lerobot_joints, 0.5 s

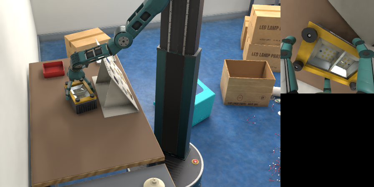R joints 60 33 37 -43 -60 -95, 265 -448 62, 0 0 -100, 59 81 0, 148, tips 0 -96 146, 73 42 153, -73 42 153. Torso joints 844. Base. Camera 1452 529 1117, -73 -36 -58, -44 90 0
{"j1.pos": 59.8, "j2.pos": 33.2, "j3.pos": 37.5, "j4.pos": -42.8, "j5.pos": -60.1, "j6.pos": -95.0, "grip.pos": 100, "thumb_x.pos": 0.0, "thumb_y.pos": -96.3, "thumb_z.pos": 146.5, "index_x.pos": 72.7, "index_y.pos": 42.0, "index_z.pos": 152.6, "middle_x.pos": -72.7, "middle_y.pos": 42.0, "middle_z.pos": 152.6, "t1.pos": 844.5, "forward.pos": 0.0, "left.pos": 0.0, "turn_left.pos": 0.0}

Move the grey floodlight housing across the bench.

{"j1.pos": 59.8, "j2.pos": 33.6, "j3.pos": 35.9, "j4.pos": -43.3, "j5.pos": -59.3, "j6.pos": -94.0, "grip.pos": 100, "thumb_x.pos": 0.0, "thumb_y.pos": -95.7, "thumb_z.pos": 147.0, "index_x.pos": 64.4, "index_y.pos": 37.1, "index_z.pos": 154.0, "middle_x.pos": -64.2, "middle_y.pos": 37.0, "middle_z.pos": 154.1, "t1.pos": 844.5, "forward.pos": 0.1, "left.pos": 0.0, "turn_left.pos": 0.0}
